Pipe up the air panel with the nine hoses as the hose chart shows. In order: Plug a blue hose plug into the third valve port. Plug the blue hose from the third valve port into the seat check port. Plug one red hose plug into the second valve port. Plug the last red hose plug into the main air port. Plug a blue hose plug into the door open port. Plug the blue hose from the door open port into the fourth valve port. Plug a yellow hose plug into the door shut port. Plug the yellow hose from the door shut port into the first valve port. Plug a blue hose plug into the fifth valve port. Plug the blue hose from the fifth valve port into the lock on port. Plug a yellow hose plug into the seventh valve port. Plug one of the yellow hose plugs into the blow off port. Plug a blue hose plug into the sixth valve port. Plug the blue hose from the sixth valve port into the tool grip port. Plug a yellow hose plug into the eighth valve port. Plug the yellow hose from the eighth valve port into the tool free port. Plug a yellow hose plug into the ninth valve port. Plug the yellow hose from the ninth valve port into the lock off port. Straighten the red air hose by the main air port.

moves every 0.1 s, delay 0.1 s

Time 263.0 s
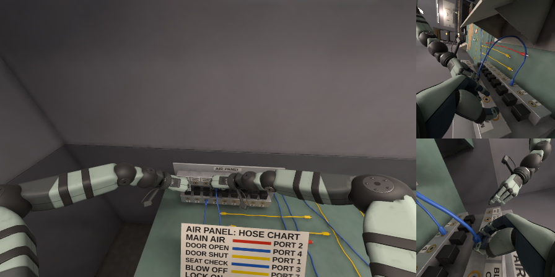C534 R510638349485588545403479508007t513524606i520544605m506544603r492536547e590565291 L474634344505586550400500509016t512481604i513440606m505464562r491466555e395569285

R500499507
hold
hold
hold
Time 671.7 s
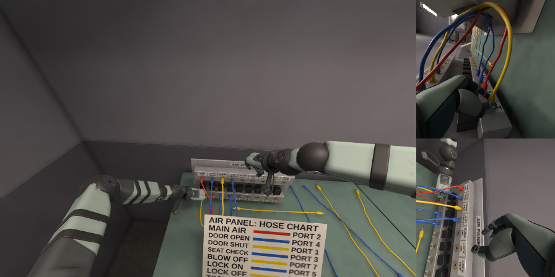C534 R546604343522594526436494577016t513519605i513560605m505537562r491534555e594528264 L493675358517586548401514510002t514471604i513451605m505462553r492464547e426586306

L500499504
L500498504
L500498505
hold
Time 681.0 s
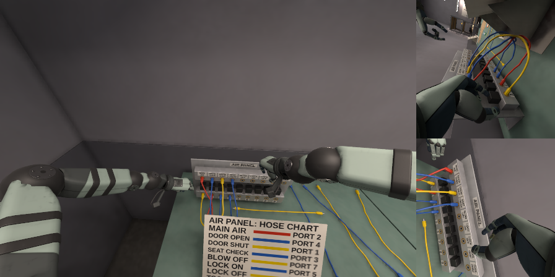C534 R559605337525595517465493594016t513519605i513560605m505537562r491534555e595526259 L475646351512591538402516493017t513481604i513440605m505463562r492467555e406561293

R512501494499509501500 L494471499497492501500
R512501495499509501500 L495474499498491501500
R511500495500508501500 L496476499498490501500
R511500494500508501500 L496479499498490501500e496490492
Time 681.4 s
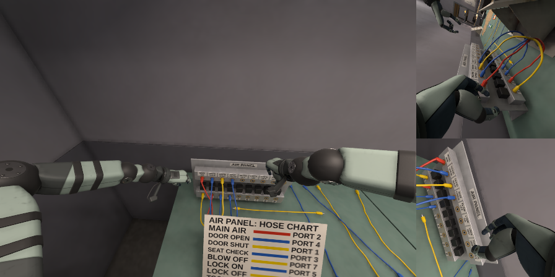C534 R564605335526596513477493597016t513519605i513560605m505537562r491534555e596525258 L472634351507593536403515479017t513481604i513440605m505463562r492467555e403554288

R512500494500508501500 L497480499498489501500
R512500494499508501500 L497480499498489500500
R511500495499508501500 L498481499498490501500
R511501495500509501500 L498482500498490501500
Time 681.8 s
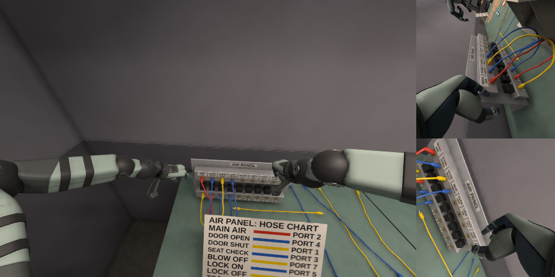C534 R568605333526596509488494599016t513519605i513560605m505537562r491534555e596525257 L471627351501594534407514466017t513481604i513440605m505463562r492467555e402551285

R511500495500509501500 L498482500498489501500
R512500494500508501500 L498482499497489501500
R512500494500508501500 L498483498498489501500
R512501494499508501500e502502501 L498484498498489501500
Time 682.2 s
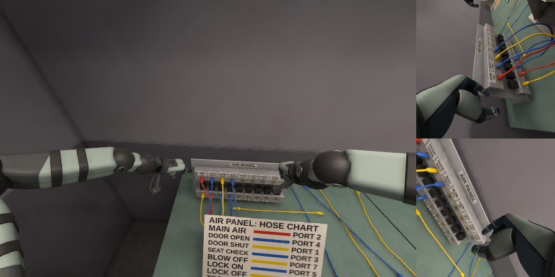C534 R573606332525597506500493600016t513519605i513560605m505537562r491534555e596524257 L469620352495595530413511451017t513481604i513440605m505463562r492467555e404545283

R511500494499508501500 L498484499498489501500
R511500494500509501500 L498484499498489500500
R512500495500509501500 L498484499499489500500
R512500495500508501500 L498485499499489501500
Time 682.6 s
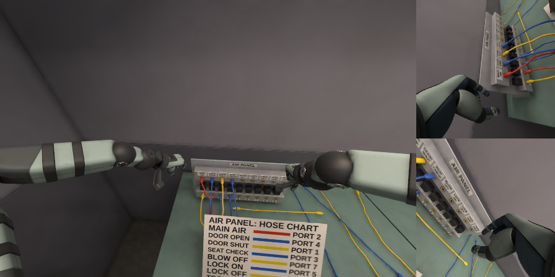C534 R579606329524597502514495599016t513519605i513560605m505537562r491534555e596524256 L468613351489596526424509436017t513481604i513440605m505463562r492467555e406539281

R511500494500508501500 L498485499498490501500
R512501494499508501500 L499485498498490501500
R512500494499508501500 L499486498498489501500
R510500495500508501500 L499488498499489501500
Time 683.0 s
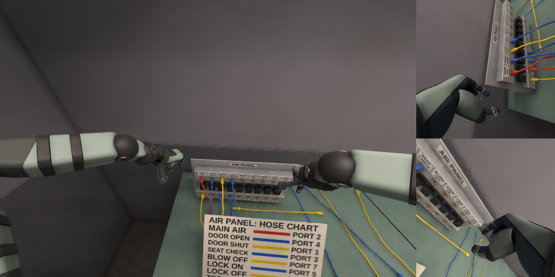C534 R583607328522597499524496597016t513519605i513560605m505537562r491534555e596524256 L467608351485596522433507426017t513481604i513440605m505463562r492467555e409535280

R509500495500507500500 L499489499499491500500
R507500496500505500500 L499491499499493500500
R505499497500504500500 L498494499499495500500
R503499498500503501500 L499496499500497500500
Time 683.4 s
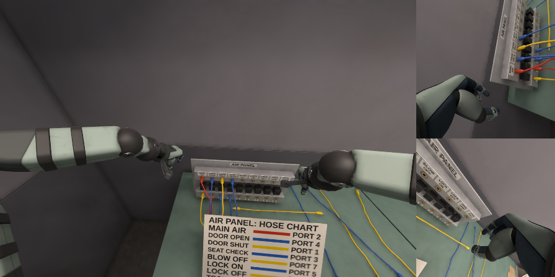C534 R586607326521598497533496594016t513519605i513560605m505537562r491534555e596524255 L467604351482597519443505418017t513481604i513440605m505463562r492467555e413531279

hold
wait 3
R500500498
L499501498
R499501499 L499502498
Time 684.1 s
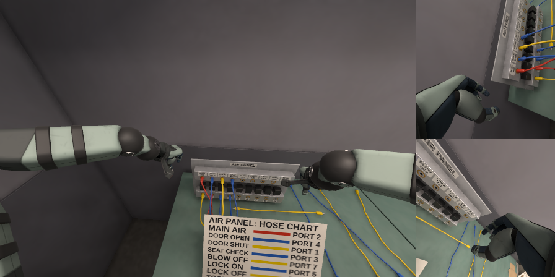C534 R587607326521598496535496594016t513519605i513560605m505537562r491534555e596524255 L467603351482597518444505417017t513481604i513440605m505463562r492467555e414530279

R499500499
L500501499
L500500499
hold
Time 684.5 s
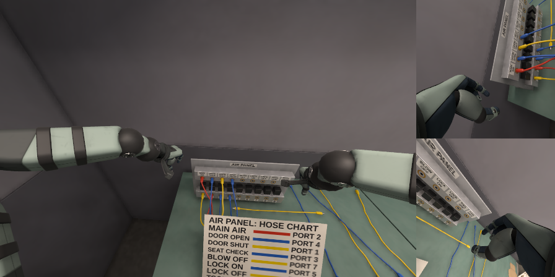C534 R587607326521598496535496594016t513519605i513560605m505537562r491534555e596524255 L467604351482597518444505417017t513481604i513440605m505463562r492467555e414530279

B500498499
B500492497
B500481493
R503500498500500500500 B501470489
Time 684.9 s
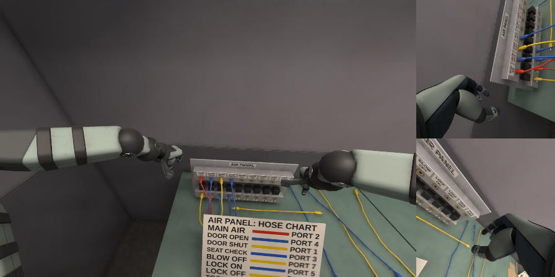C534 R587606326521598496535496594016t513519605i513560605m505537562r491534555e599524255 L467604351483597518444506417017t513481604i513440605m505463562r492467555e416530279

B501460486
B500451482
R504501499 B500444480
B500440478
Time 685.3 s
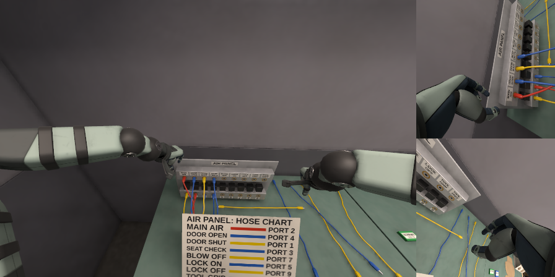C534 R588607326521598496535496594016t513519605i513560605m505537562r491534555e594524256 L468604351482597518444505417017t513481604i513440605m505463562r492467555e412530278

B501438478
B500439478
B500440478
B500445479
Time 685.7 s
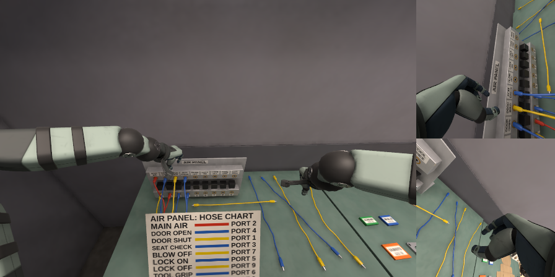C534 R587607326521598496535496594016t513519605i513560605m505537562r491534555e596524255 L467604351482597518444505417017t513481604i513440605m505463562r492467555e413530278

B501451482
B501460485
B500470489
B500481493
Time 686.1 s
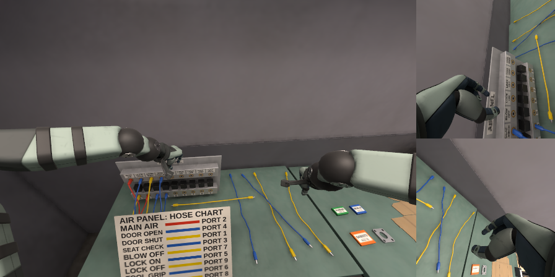C534 R586607326520598496535496594016t513519605i513560605m505537562r491534555e594524256 L466604351481597518444505417017t513481604i513440605m505463562r492467555e411530279

B500492497
hold
hold
hold
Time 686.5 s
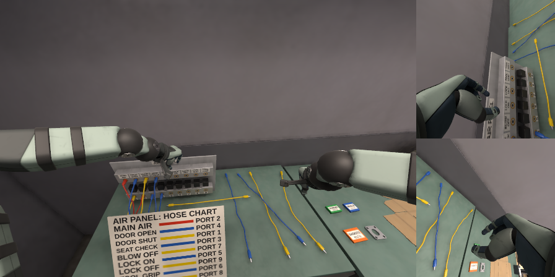C534 R586607326521598496535496594016t513519605i513560605m505537562r491534555e595524256 L466604351482597518444505417017t513481604i513440605m505463562r492467555e413530279

hold
hold
hold
hold
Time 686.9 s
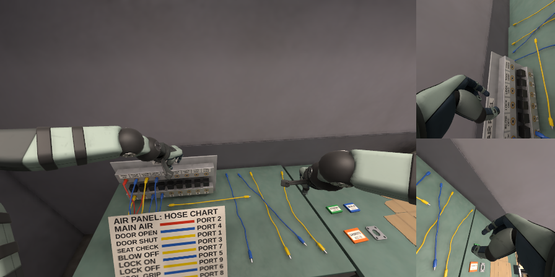C534 R587607326521598496535496594016t513519605i513560605m505537562r491534555e596524255 L467604351482597518444505417017t513481604i513440605m505463562r492467555e413530279

hold
R501502498500501500500
R506506496500503500500
R511513494500505500500
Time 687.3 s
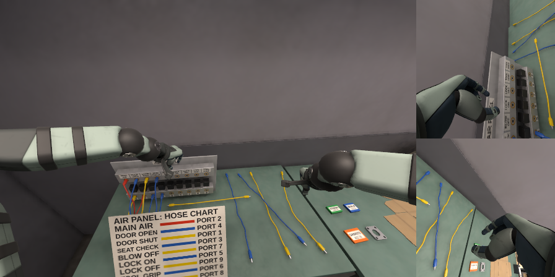C534 R588608326521598496537496593016t513519605i513560605m505537562r491534555e597525256 L467604351482597518444505417017t513481604i513440605m505463562r492467555e414530279

R514519493501506501500
R517525491501508501500
R518529491501509501500
R518532490500510501500
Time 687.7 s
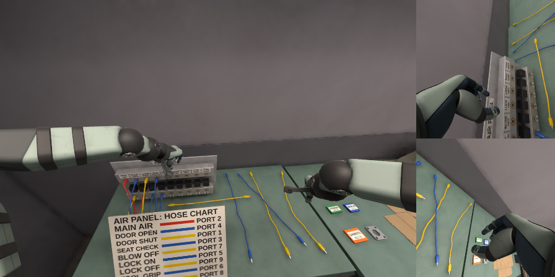C534 R595618323519598494547496588016t513519605i513560605m505537562r491534555e599529259 L467604351482597518444505417017t513481604i513440605m505463562r492467555e414530279

R517532491500510501500
R516532491501510501500
R515532492501510501500
R514531492501509501500e505521517
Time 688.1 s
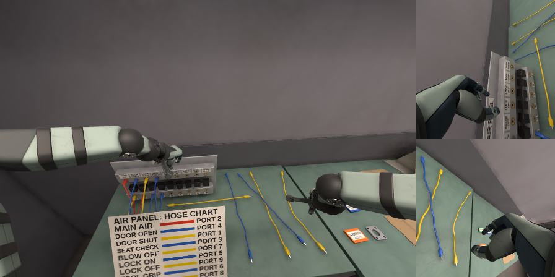C534 R602632319516598492559497580016t513519605i513560605m505537562r491534555e601536265 L467604351482597518444505417017t513481604i513440605m505463562r492467555e414530279

R514532493500509500500
R512533493500510501500
R511533493501510501500
R509532494501510501500
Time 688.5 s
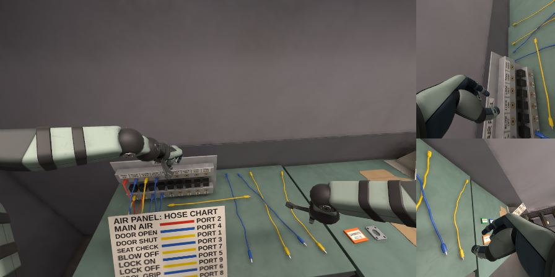C534 R606645317514599490569497572016t513519605i513560605m505537562r491534555e602542270 L467604351482597518444505417017t513481604i513440605m505463562r492467555e414530279

R508533495501510501500
R506533496501510501500
R506534496501509500500e497530517
R504534497500509500500
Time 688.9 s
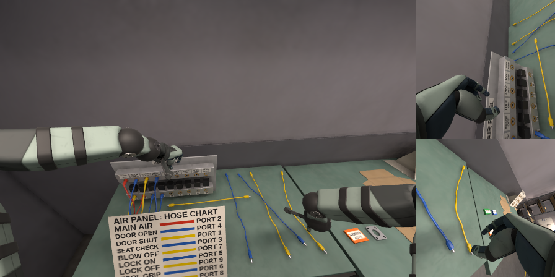C534 R610659316511599490579498561016t513519605i513560605m505537562r491534555e601552278 L467604351482597518444505417017t513481604i513440605m505463562r492467555e414530279

R503534497500510501500
R501533498501509501500
R500532499501507501500
R499529499
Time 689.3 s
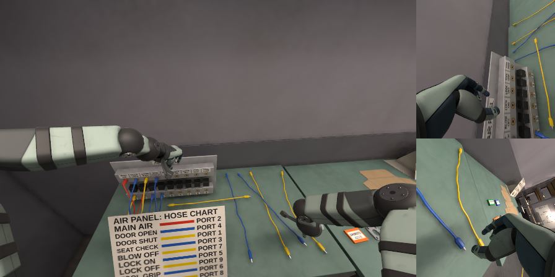C534 R611674315509599489586498550016t513519605i513560605m505537562r491534555e599564284 L467604351482597518444505417017t513481604i513440605m505463562r492467555e414530278

R499524499
R499518499
R500512499
R500506499
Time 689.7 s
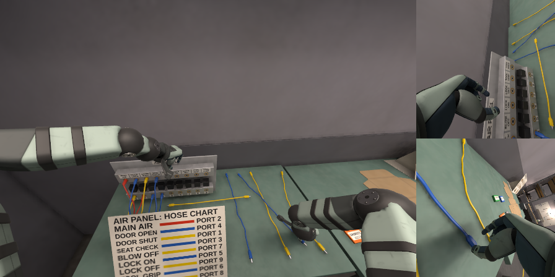C534 R611684315508599489587498549016t513519605i513560605m505537562r491534555e596574287 L467604351482597518444505417017t513481604i513440605m505463562r492467555e414530278

hold
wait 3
R500500498
R500501498
R500502498
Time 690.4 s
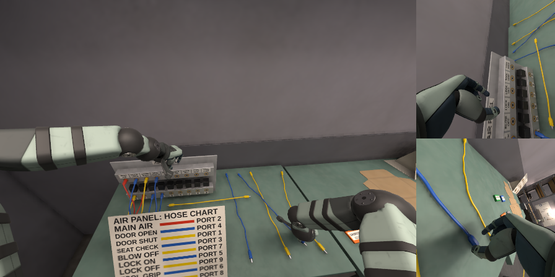C534 R611685315508599489587498549016t513519605i513560605m505537562r491534555e596575287 L467604351482597518444505417017t513481604i513440605m505463562r492467555e414530278

R500502499
R500503499
R500504499
R500504498
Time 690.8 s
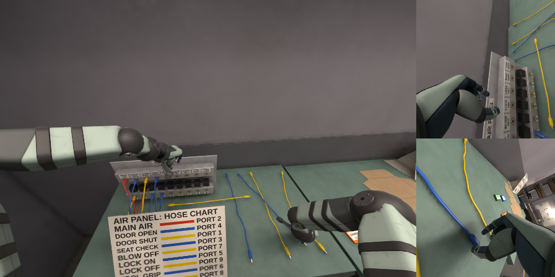C534 R611686315508599489587498549016t513519605i513560605m505537562r491534555e596576288 L467604351482597518444505417017t513481604i513440605m505463562r492467555e414530278

R500503498
R500503499
R500504499
R499504499
